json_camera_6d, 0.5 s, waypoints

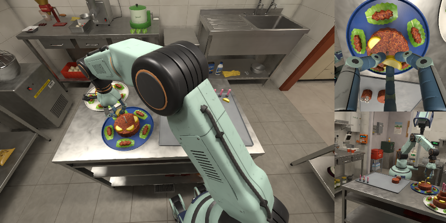R -248 4 638, 1 62 78, 32 -74 59, 21, tips 0 -18 146, 16 9 147, -16 9 147. Base. Head -20 52. Camera 1497, 0 -62 -78
{"arm": {"position": [-0.248, 0.004, 0.638], "rotation": [-0.949, -0.243, 0.203, 0.316, -0.743, 0.590], "gripper": 0.021, "thumb": [0.000, -0.018, 0.146], "index": [0.016, 0.009, 0.147], "middle": [-0.016, 0.009, 0.147]}, "base": [0.000, 0.000, 0.000], "head": [-0.342, 0.899]}

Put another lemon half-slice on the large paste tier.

{"arm": {"position": [-0.274, 0.028, 0.679], "rotation": [-0.949, -0.249, 0.195, 0.316, -0.744, 0.589], "gripper": 0.006, "thumb": [0.000, -0.016, 0.145], "index": [0.011, 0.008, 0.145], "middle": [-0.011, 0.007, 0.144]}, "base": [0.000, 0.000, 0.000], "head": [-0.342, 0.899]}
